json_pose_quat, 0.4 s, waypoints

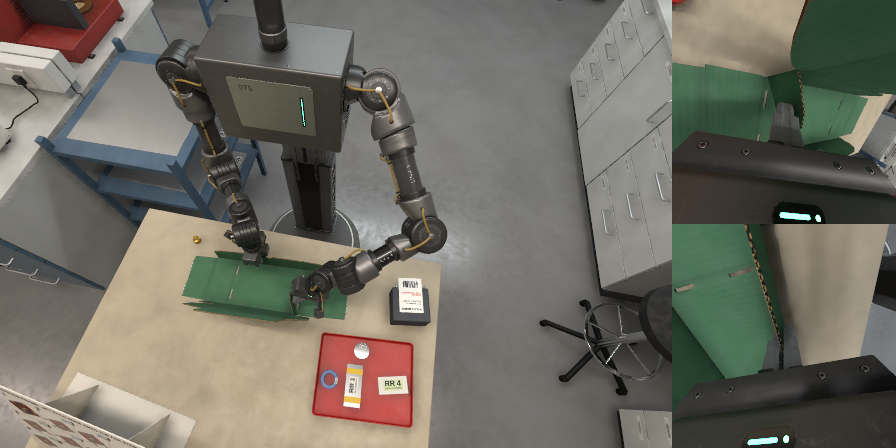R 383 -61 908, 2 0 -100, -100 -4 -2, 3. L 503 102 927, 20 -48 -85, 4 -87 50, 0. Base. Camera 755 279 2036, -44 -8 -89, -19 98 0
{"right": {"position": [0.383, -0.061, 0.908], "rotation": [0.007, -0.722, 0.691, -0.008], "gripper": 0.003}, "left": {"position": [0.503, 0.102, 0.927], "rotation": [0.255, 0.961, 0.047, 0.091], "gripper": 0.000}, "base": [0.000, 0.000, 0.000]}

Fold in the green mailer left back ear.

{"right": {"rotation": [0.006, -0.723, 0.691, -0.006], "gripper": 0.000}, "left": {"position": [0.504, 0.102, 0.926], "rotation": [0.256, 0.961, 0.046, 0.090]}}
